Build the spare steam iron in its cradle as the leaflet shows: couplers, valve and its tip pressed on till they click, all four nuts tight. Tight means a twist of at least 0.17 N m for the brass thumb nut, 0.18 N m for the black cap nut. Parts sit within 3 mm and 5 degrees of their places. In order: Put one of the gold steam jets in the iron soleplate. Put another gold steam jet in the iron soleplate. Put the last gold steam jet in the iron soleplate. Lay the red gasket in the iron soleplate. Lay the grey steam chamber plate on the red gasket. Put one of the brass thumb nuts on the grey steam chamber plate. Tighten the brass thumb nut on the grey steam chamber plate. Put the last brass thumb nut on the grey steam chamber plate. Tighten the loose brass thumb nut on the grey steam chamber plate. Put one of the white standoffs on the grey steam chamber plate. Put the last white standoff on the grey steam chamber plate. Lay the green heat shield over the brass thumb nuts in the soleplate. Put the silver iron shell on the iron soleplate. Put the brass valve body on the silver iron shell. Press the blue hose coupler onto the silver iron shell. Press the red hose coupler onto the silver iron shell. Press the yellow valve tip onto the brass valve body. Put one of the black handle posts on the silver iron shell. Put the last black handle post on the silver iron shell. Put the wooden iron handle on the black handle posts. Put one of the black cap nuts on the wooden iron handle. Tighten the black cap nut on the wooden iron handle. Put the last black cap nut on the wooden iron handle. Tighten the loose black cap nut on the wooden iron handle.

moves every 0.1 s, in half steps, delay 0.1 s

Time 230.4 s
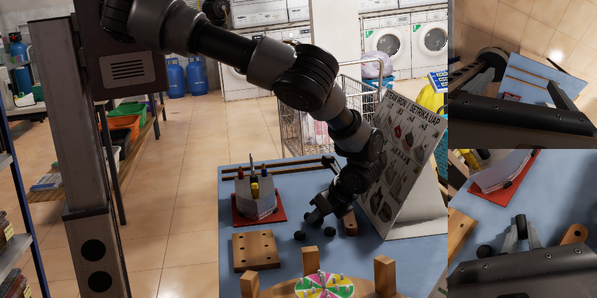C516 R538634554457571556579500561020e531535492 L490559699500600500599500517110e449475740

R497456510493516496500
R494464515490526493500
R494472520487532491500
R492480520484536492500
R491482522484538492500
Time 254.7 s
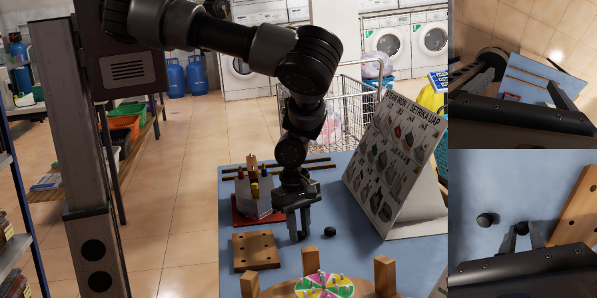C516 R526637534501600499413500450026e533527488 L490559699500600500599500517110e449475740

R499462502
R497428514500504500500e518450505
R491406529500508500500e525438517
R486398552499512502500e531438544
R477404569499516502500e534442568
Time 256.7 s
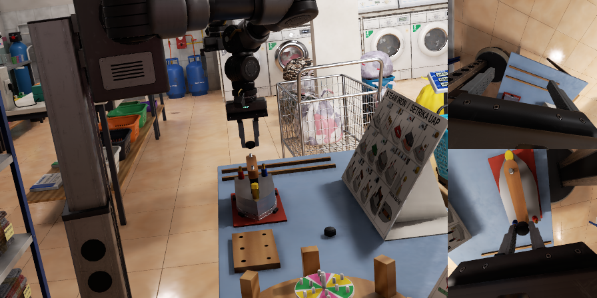C516 R504598605500600499400500499026e537502562 L490559699500600500599500517110e449475740

hold
hold
hold
R499502497501500498490
R499506497
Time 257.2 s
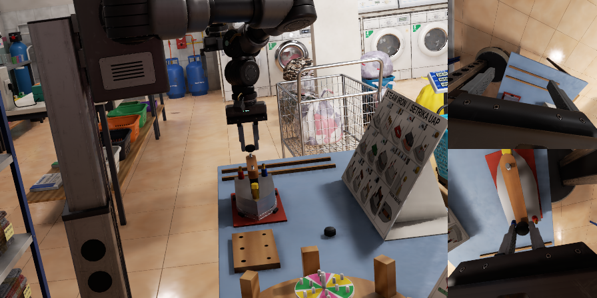C516 R504600605500600499400500500026e536504562 L490559699500600500599500517110e449476740

R497510496
R499512497
R500512500
R500500500
hold
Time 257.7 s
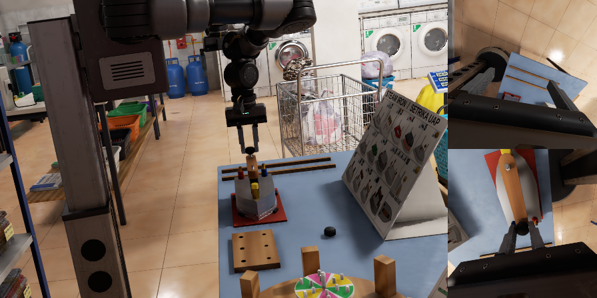C516 R504602605500600499400500500026e536505562 L490559699500600500599500517110e449475740

hold
hold
hold
hold
hold
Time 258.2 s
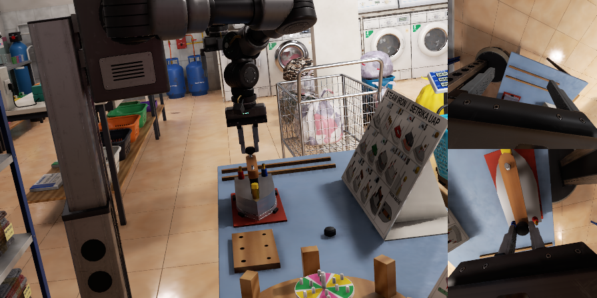C516 R504602605500600499400500500026e536505562 L490559699500600500599500517110e449476740

R500502500
hold
R500504500
R500506500
R500508500
R501506498
R501504498
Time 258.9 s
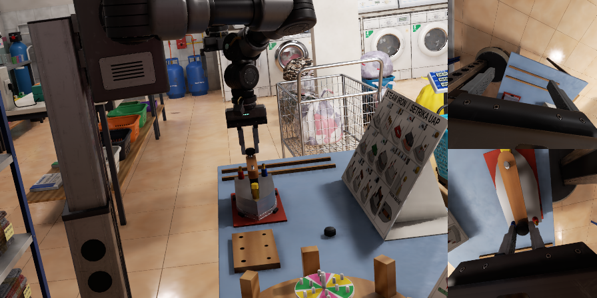C516 R504603605500600499400500500026e536506562 L490559699500600500599500517110e449476740

R501500498
hold
hold
hold
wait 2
R501500498500544500500
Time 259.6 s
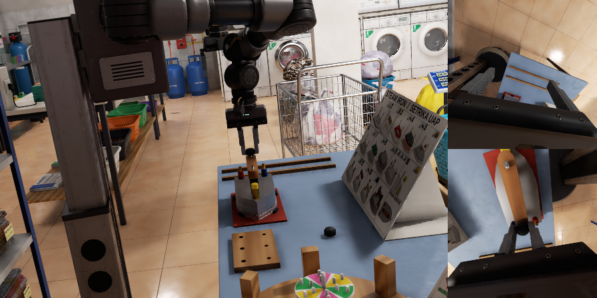C516 R504603605500600499400500500026e536506562 L490559699500600500599500517110e449476740

R499500497500580500515
R499500497500568500506
hold
hold
R501500503
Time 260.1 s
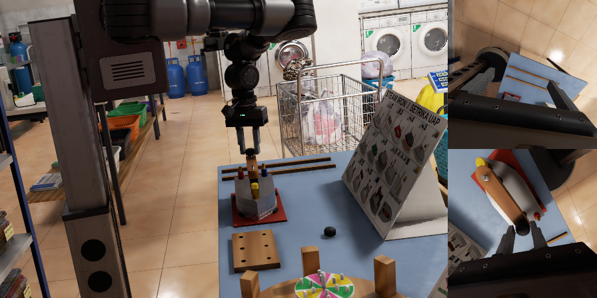C516 R504603605500600499407500537032e536509561 L490559699500600500599500517110e449475740

R502500517500500500500
R504500527
R496500512
R489500487
R484500467
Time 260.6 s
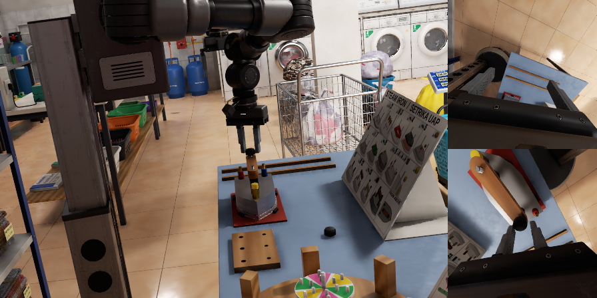C516 R504603608500600499407500537032e535509563 L490559699500600500599500517110e449476740

R484500462
R497500471
R512500486
R519502508e501494498
R517502524e495492513
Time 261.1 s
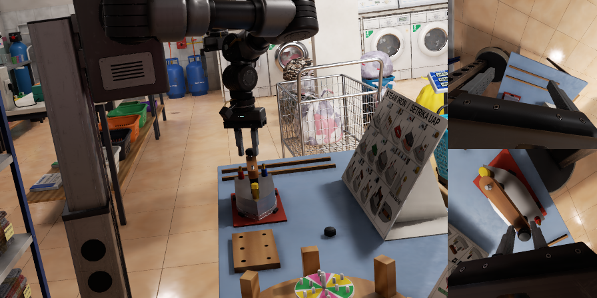C516 R503603601500600500407500537032e537510559 L490559699500600500599500517110e449476740

R520502535
R520502535
R505502525
R491502513
R483500493
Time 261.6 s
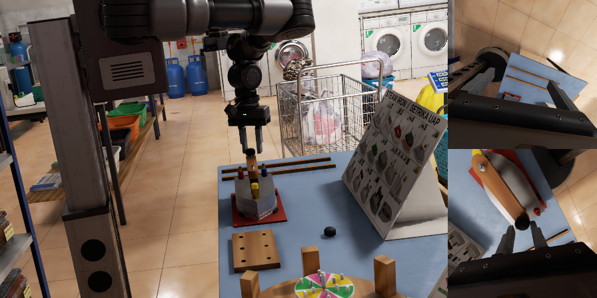C516 R505603608500600499407500537032e535509563 L490559699500600500599500517110e449476740

R483498477
R482498466
R482498466
R496498473
R511498488
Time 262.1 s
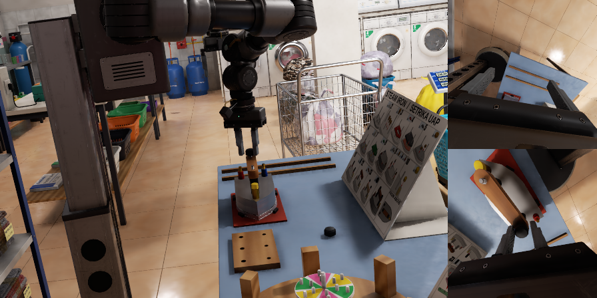C516 R502603604500600499407501537032e536510561 L490559699500600500599500517110e449476740

R520500506
R517500523
R516500533
R515500535
R505500525
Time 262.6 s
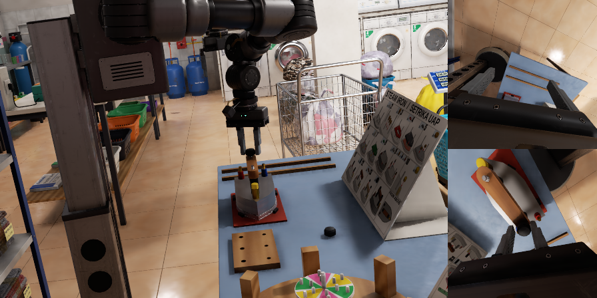C516 R504603605500600499407500537033e536510561 L490559699500600500599500517110e449476740

R491500513
R483502493
R483502476
R483500464e508496484
R485500463
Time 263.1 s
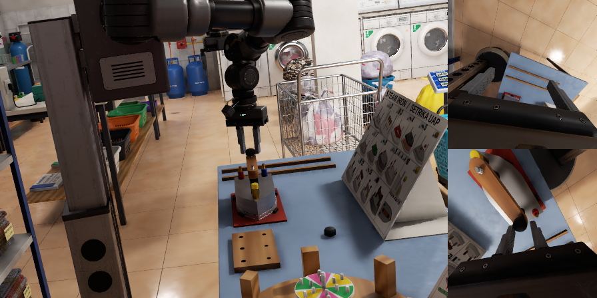C516 R504603607500600499407501537032e535510563 L490559699500600500599500517110e449476740

R497500471
R510500485
R518500505
R517500523
R518500534
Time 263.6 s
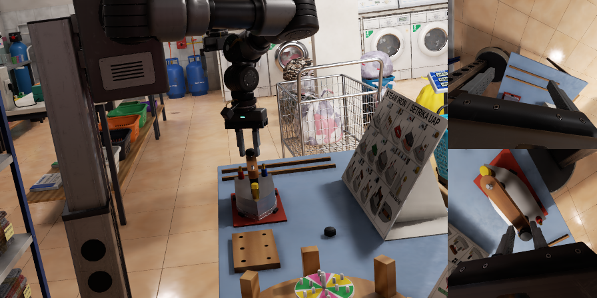C516 R503604602500600499407500537033e537509559 L490559699500600500599500517110e449476740

R519498537
R506500528
R492500516
R481502492
R482500475
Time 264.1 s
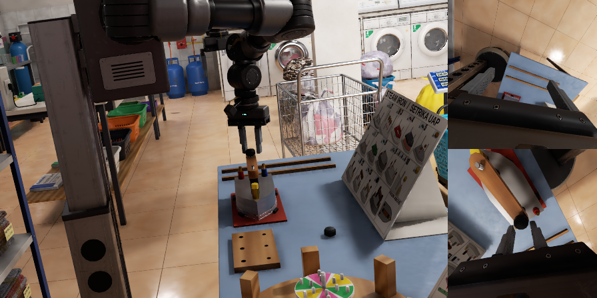C516 R505604609500600499407500537032e535509564 L490559699500600500599500517110e449476740

R483500464
R483500464
R496500473
R510500485
R520500506
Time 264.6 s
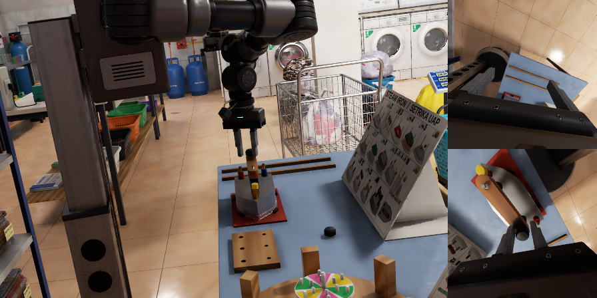C516 R502604602500600499407500537032e536510560 L490559699500600500599500517110e449476740

R517500523
R520500535
R519500537
R508498529
R493498514
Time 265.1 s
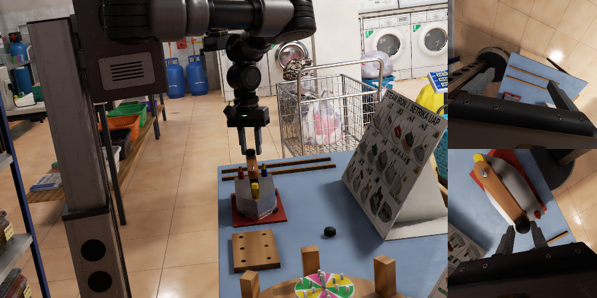C516 R505604607499600499407500537032e536510562 L490559699500600500599500517110e449476740

R483498493
R482498475
R482500466e507496486
R484502467
R498502474
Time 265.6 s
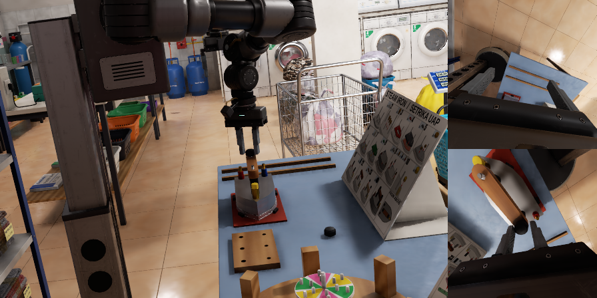C516 R503603605500600499407500537032e536510562 L490559699500600500599500517110e449476740

R510500485
R518500505
R517500523
R518500534
R517500536
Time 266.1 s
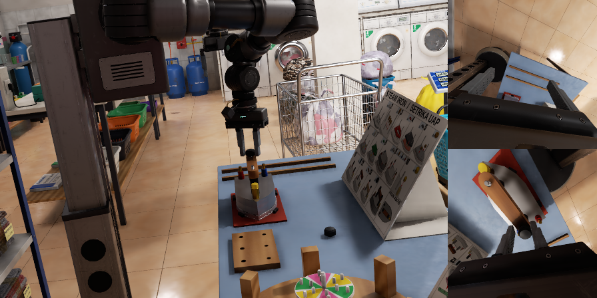C516 R504604603500600499407500537033e537510560 L490559699500600500599500517110e449476740

R508500529
R493502514
R483502493
R483500477
R482498466
